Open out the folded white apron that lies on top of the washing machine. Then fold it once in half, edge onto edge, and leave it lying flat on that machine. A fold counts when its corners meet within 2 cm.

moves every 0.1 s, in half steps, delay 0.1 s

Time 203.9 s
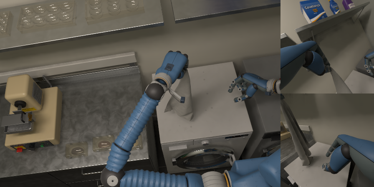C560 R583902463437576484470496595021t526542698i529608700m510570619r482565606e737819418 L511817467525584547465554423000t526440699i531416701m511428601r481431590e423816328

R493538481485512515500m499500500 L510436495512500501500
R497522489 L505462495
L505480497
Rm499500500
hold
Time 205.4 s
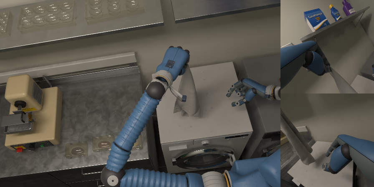C560 R581907461432571482475500597021t526542698i531608700m507570619r482565606e739830419 L512808467525582552465557426000t526440699i531416701m511428601r481431590e424815328

Rm499500500
Rm499500500
hold
Rm499500500
Rm499500500
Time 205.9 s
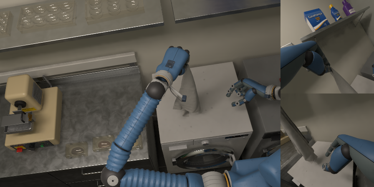C560 R581907461432571482475500597021t526542698i533608700m506570620r482565606e739830419 L512808467525582552465557426000t526440699i531416701m511428601r482431590e424815328

Ri501500500
Rm498500500
hold
hold
Ri500501500m499500500
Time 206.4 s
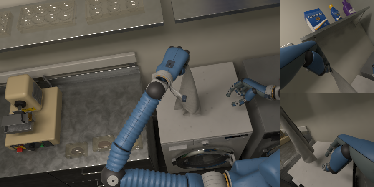C560 R581907461432571482475500597021t526542698i535607700m505570619r482565606e739830419 L512808467525582552465557426000t526440699i531416701m511428601r482431590e424815328

hold
Ri500501500m498500500
hold
hold
hold
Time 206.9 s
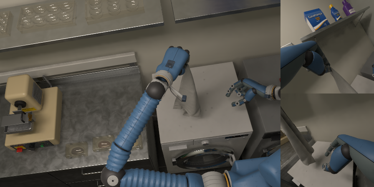C560 R581907461432571482475500597021t526542698i536608700m503570619r482565606e739830419 L512808467525582552465557426000t526440699i531416701m511428601r482431590e424815328

hold
hold
hold
hold
hold
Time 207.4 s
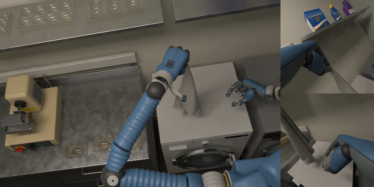C560 R581907461432571482475500597021t526542698i536608700m503570619r482565606e739830419 L512808467525582552465557426000t526440699i531416701m511428601r482431590e424815328

hold
hold
hold
hold
hold
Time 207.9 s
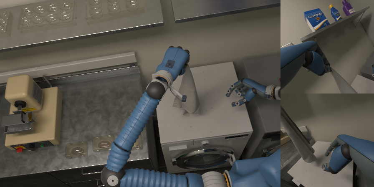C560 R581907461432571482475500597021t526542698i536608700m503570619r482565606e739830419 L512808467525582552465557426000t526440699i531416701m511428601r481431590e424815328

hold
hold
hold
hold
hold
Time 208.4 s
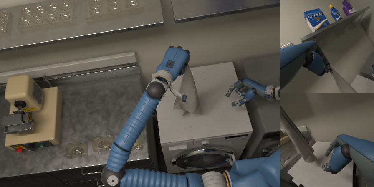C560 R581907461432571482475500597021t526542698i536608700m503570619r482565606e739830419 L512808467525582552465557426000t526440699i531416701m511428601r482431590e424815328

hold
hold
hold
hold
hold
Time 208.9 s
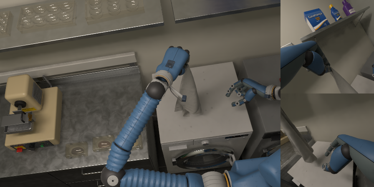C560 R581907461432571482475500597021t526542698i536608700m503570619r482565606e739830419 L512808467525582552465557426000t526440699i531416701m511428601r482431590e424815328

hold
hold
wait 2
R499500502498494506500t500502500
R496502507497488512500t501505499i500497499m499500499r500500498
R493506517494478519500t500501500i499498500m499500501r500499500
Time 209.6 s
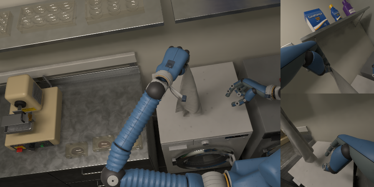C560 R581908461431570481473500596020t526543698i536608700m503570619r482565606e739830419 L512808467525582552465557426000t526440699i531416701m511428601r482431590e424815328

R491506523491472523500t500502499i499499499m499500500r500499500
R492508529490470526500t500504499i500497499m500500497r500500497
R491506531488470526500t500499500i499500500m500501501r500501500
R491506531488470526500t500501500i499501500m500501501
R491504531487468525500t500503500i500498500m500500498r500500498e394470549
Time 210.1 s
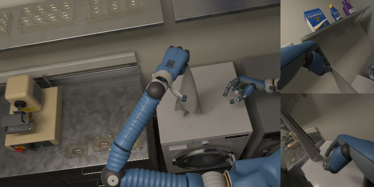C560 R578909465426555460453500588016t527546697i537606700m503570618r481565605e732825423 L512809467524582552465557426000t526440699i531416701m511428601r482431590e424815328

R489508530485468523500t500506499i500494499m500499495r500500495e390498552
R487508530483468522500m500499495e390524552
R486510527482470520500t500494501i502504501m498500502r500500503
R487510523482470520500i502505501r500500503
R486506519485476516500i501504501r500500503
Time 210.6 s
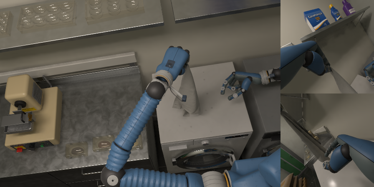C560 R575910471432535436432500573014t527547697i538605700m502569615r481565603e711825433 L512809467524582552465557426000t526440699i531416701m511428601r481431590e424815328

R490506514487482511500m500500502r500500502
R494502507492490506500m500500502
Rm500500502
Rm500501502r500500501
hold
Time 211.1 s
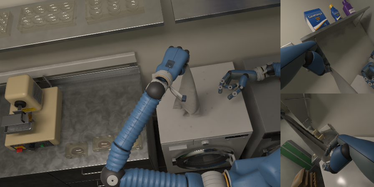C560 R573911473438526426423500564019t526543698i539607700m502569618r481565606e698835438 L511808467525582552465557426000t526440699i531416701m511428601r482431590e424815328

hold
Rm499501501
hold
hold
hold
hold
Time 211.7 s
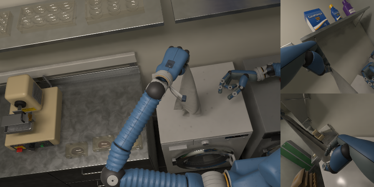C560 R573911473437526427424500565019t526543698i539608700m502569618r481565607e698834437 L511809467525582552465557426000t526440699i531416701m511428601r482431590e424815328

hold
hold
hold
hold
hold
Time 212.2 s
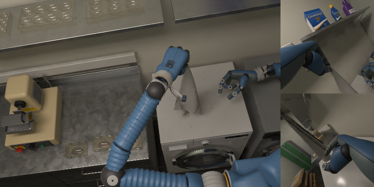C560 R573911473437526427424500565019t526543698i539608700m502569618r481565607e699834437 L512808467525582552465557426000t526440699i531416701m511428601r482431590e424815328

hold
hold
hold
hold
hold
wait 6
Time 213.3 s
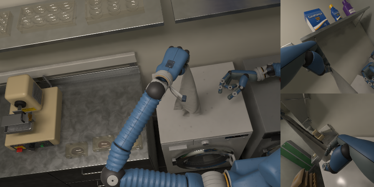C560 R573911473437526427424500565019t526543698i539608700m502569618r481565607e699834437 L512808467525582552465557426000t526440699i531416701m511428601r482431590e424815328

hold
hold
Rr499500500
hold
hold
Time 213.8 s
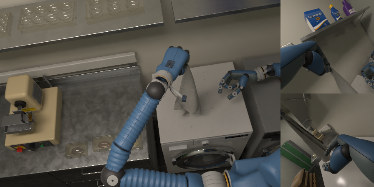C560 R573911473437526427424500565019t526543698i539608700m502569618r481565607e699834437 L512808467525582552465557426000t526440699i531416701m511428601r482431590e424815328

hold
hold
hold
hold
Rr501500500
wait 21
R499498496500502500500 L502496501500508500500
R495500495500504500500 L500496506500516500500
R492502491500508500500 L498496516500528500500
R490502491500510500500 L496496522500536500500
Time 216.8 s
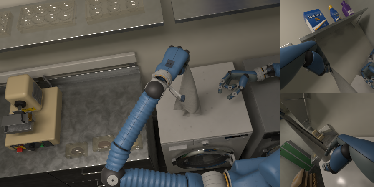C560 R573911473437526427425500566020t526543698i539608700m502569618r481565607e699834437 L512808467526582551462557427000t526440699i531416701m511428601r482431590e424815329

R488504490500510500500 L495494526500540500500
R487504488500512500500 L497492526501542498500
R487504488499512502500 L497492526501544498500
R487504488499512502500 L497492526501544498500
R487504488499512502500 L499492527501544498500
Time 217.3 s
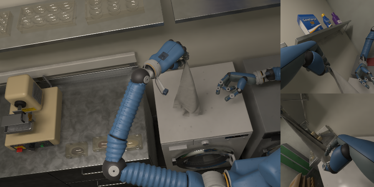C560 R569913472431526432430500571020t526543698i539608700m502569618r481565607e703835436 L511808472540582541442557442000t526440699i531416701m511428601r482431590e425814338

R486504490500512500500 L499494527500544500500
R487504488502512501500 L501494527498544499500
R489504488502512501500 L501494527498542499500
R489502488500510500500 L502494523498534499500
R494502492500508500500 L501496517500526500500
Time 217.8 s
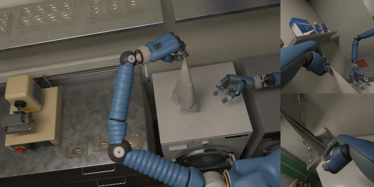C560 R565914470425526439436500577020t526543698i539608700m502569618r481565607e707837435 L510807478552582525426557465000t526440699i531416701m511428601r482431590e432811357

L504498507499516502500
R500496494
L504498495
hold
hold
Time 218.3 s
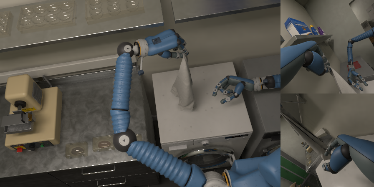C560 R564915469423526441439500579020t526543698i539608700m502569618r481565607e709839435 L510807480554582518422557475000t526440699i531416701m511428601r481431590e437809366

R502498499
hold
L505496497
hold
hold
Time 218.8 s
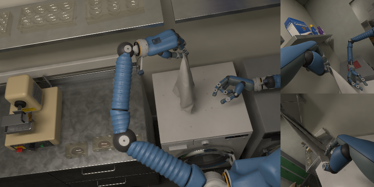C560 R564915469423526441439500579020t526543698i539608700m502569618r481565607e709839435 L510807480554582519422557474000t526440699i531416701m511428601r482431590e437809366

hold
hold
hold
hold
hold
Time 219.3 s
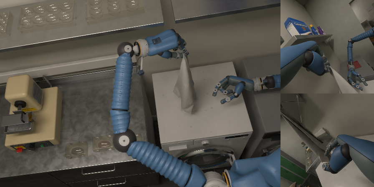C560 R564915469423526441439500579020t526543698i539608700m502569618r481565607e709839435 L510807480554582519422557474000t526440699i531416701m511428601r482431590e437809366

L503496497
Rr499500500
hold
hold
hold
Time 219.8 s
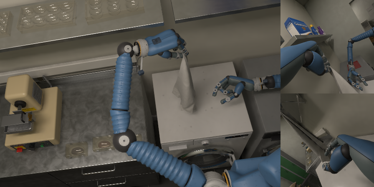C560 R564915469423526441439500579020t526543698i539608700m502569618r480565607e709839435 L510807480554582519422557474000t526440699i531416701m511428601r482431590e437809366

hold
hold
hold
Rr501500500
hold
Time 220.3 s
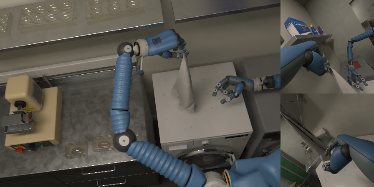C560 R564915469423526441439500579020t526543698i539608700m502569618r480565607e709839435 L510807480554582519422557474000t526440699i531416701m511428601r481431590e437809366

hold
hold
hold
hold
hold
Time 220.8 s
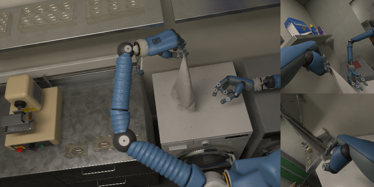C560 R564915469423526441439500579020t526543698i539608700m502569618r481565607e709839435 L510807480554582519422557474000t526440699i531416701m511428601r482431590e437809366

hold
hold
hold
hold
hold
hold
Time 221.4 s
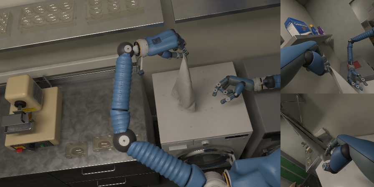C560 R564915469423526441439500579020t526543698i539608700m502569618r481565607e709839435 L510807480554582519422557474000t526440699i531416701m511428601r482431590e437809366

hold
hold
hold
hold
hold
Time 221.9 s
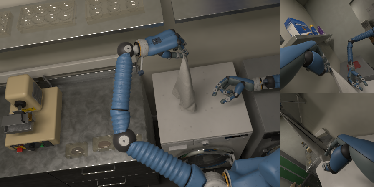C560 R564915469423526441439500579020t526543698i539608700m502569618r481565607e709839435 L510807480554582519422557474000t526440699i531416701m511428601r482431590e437809366

hold
hold
hold
hold
hold
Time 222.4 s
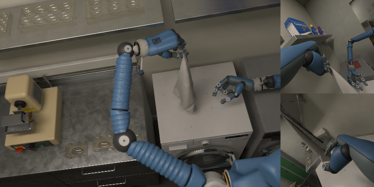C560 R564915469423526441439500579020t526543698i539608700m502569618r481565607e709839435 L510807480554582519422557474000t526440699i531416701m511428601r481431590e437809366

hold
hold
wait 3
Rr501500500
R502500499
R506508500500502500500
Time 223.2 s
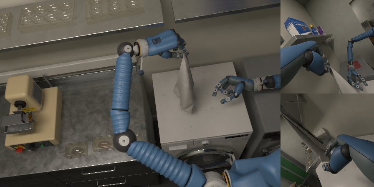C560 R564915469423526441439500579020t526543698i539608700m502569619r481565607e709839435 L510807480554582519422557474000t526440699i531416701m511428601r481431590e437809366

R510522501500504500500
R516538502500508500500
R520550504500508500500
R521556506500510500500r499500500
R521554506500510500500e502550499
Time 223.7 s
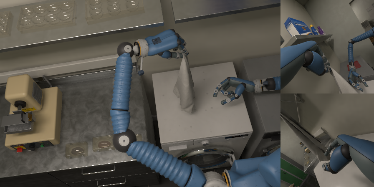C560 R566921470422526443441500581020t526543698i539608700m502569619r482565607e711844435 L510807480554582519422557474000t526440699i531416701m511428601r482431590e437809366

R517548505500508500500e498546499
R516538502500506500500e494532500
R510520501
hold
R502500499500502500500
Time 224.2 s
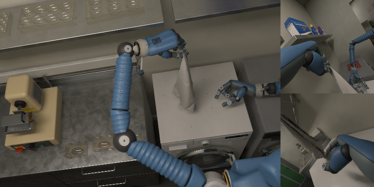C560 R569931472419526448446500584020t526543698i539608700m502569619r481565607e713852434 L510807480554582519422557474000t526440699i531416701m511428601r482431590e437809366

hold
hold
hold
Rr501500500
hold
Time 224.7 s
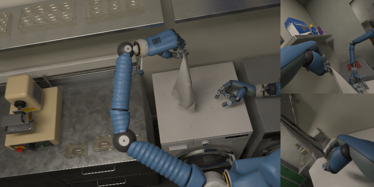C560 R569931472419526448446500584020t526543698i539608700m502569619r481565607e713852433 L510807480554582519422557474000t526440699i531416701m511428601r481431590e437809366

hold
hold
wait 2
R504494493500504500500 L507496498502492501500e499508502
R507490490502510499500r499500500 L511496499503482503500e490510485
R513488485503516497500 L515494498505470505500
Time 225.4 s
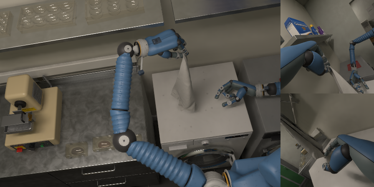C560 R569931472418526448447500585020t526543698i539608700m502569619r482565607e714852433 L510807480554582519422557474000t526440699i531416701m511428601r482431590e437809365

R516484482504520495500 L520492495506462508500
R519484478504522495500 L524492496508458509500
R517484478503524497500 L525494499508456509500
R513488483501518498500 L520494502507466506500
R509492490500514500500r501500500e534558468 L515494500505476504500
